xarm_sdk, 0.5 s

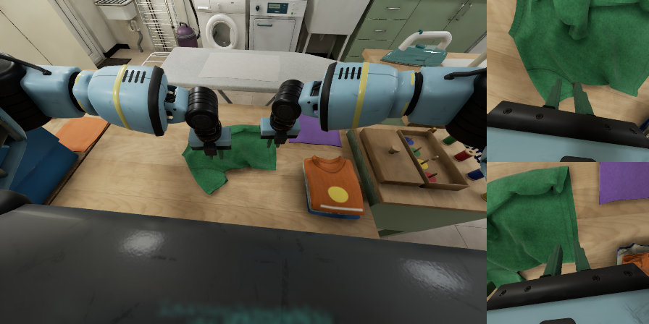R 541 -62 881, 17 3 -98, 13 -99 -1, 22. L 468 128 887, 11 2 -99, 13 -99 0, 24. Base. Head 6 57. Camera 167 7 1331, 54 5 -84, 10 -100 0
right.set_servo_cartesian([541.1, -62.4, 881.1, -179.5, -10.1, 7.5])
right.set_gripper_position(167)
left.set_servo_cartesian([467.7, 128.2, 887.4, -179.7, -6.2, 7.4])
left.set_gripper_position(183)
base.move(0.0, 0.0, 0.0)
head.move(5.7, 57.3)

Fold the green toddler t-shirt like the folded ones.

right.set_servo_cartesian([527.4, -60.5, 876.3, -179.4, -7.6, 8.0])
right.set_gripper_position(275)
left.set_servo_cartesian([447.9, 129.4, 879.6, -180.1, -4.6, 11.5])
left.set_gripper_position(275)
base.move(-0.3, -0.1, 0.0)
